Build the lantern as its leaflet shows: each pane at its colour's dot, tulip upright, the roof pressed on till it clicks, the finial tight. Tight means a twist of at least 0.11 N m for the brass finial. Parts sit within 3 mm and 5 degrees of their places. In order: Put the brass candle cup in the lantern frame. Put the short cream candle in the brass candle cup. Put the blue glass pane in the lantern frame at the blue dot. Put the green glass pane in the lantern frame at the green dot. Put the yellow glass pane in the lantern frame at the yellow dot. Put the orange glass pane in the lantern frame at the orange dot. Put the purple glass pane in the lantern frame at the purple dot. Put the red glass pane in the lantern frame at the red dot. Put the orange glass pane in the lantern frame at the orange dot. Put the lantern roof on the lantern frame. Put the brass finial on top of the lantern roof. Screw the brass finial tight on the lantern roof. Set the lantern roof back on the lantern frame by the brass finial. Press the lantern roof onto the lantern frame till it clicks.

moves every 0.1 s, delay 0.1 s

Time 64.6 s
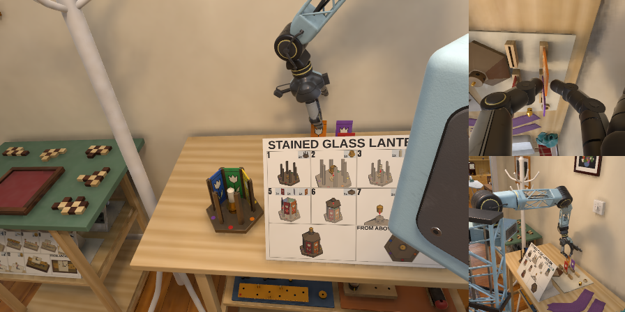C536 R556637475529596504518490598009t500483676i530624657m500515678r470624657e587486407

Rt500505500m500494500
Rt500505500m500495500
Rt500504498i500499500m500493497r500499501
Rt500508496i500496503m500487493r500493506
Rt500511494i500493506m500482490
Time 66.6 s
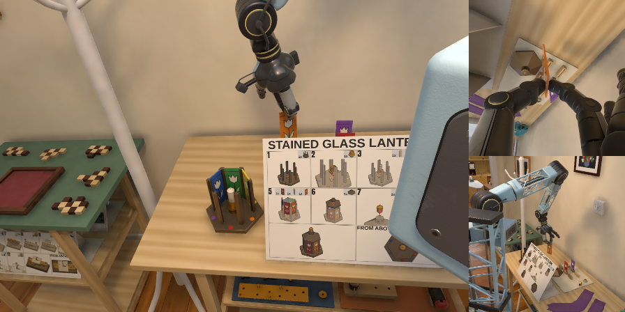C536 R526605440523595518467490594000t500487676i530613666m500510678r470612666e575446402

R464483458499483499500r500501499e488490496
R464483457499483499500i500501499e486489495
R464483455499482500500e486489494
R463483454500482500500e486489494
R463482455500482500500e485490493
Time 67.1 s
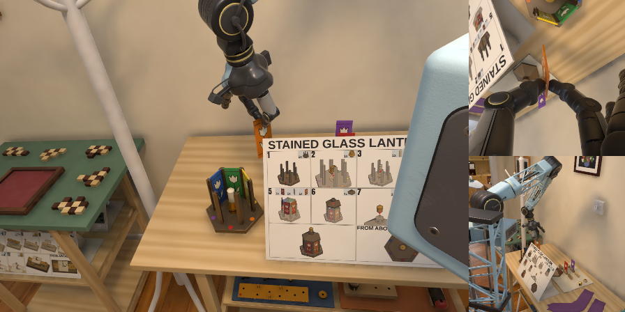C536 R507596419517596524439490579000t500487676i530614665m500510678r470614665e564437398

R467492461500484500500e485497496
R474511469499488500500e486512502
R485525479499493500500e491523507
R494530490e498527510
R499526496500499500500e503523509
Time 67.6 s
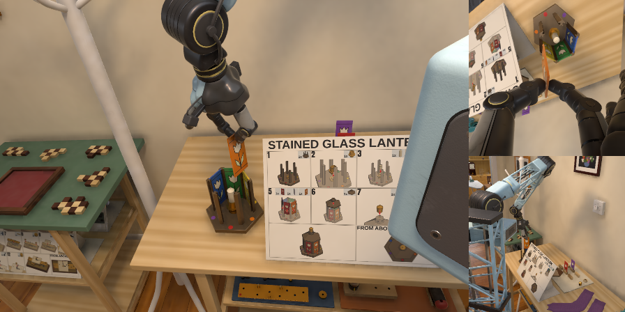C536 R492596402510596528422491562000t500487676i530615665m500510678r470614665e552438396

R501520498e506518508
R500513498
R500505498
hold
hold
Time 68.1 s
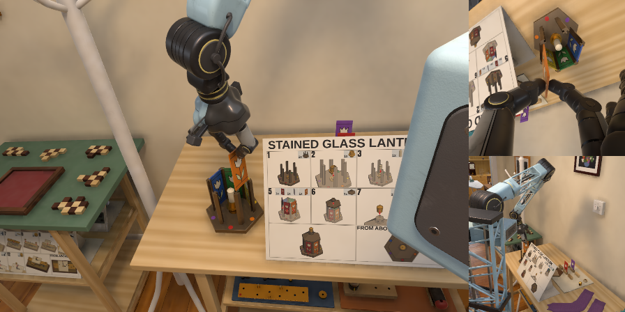C536 R492605402510596527422491561000t500487676i530615665m500510678r470614665e549446398

hold
R501502499
R502502499501499501500
R502503499
R502502499501499501500
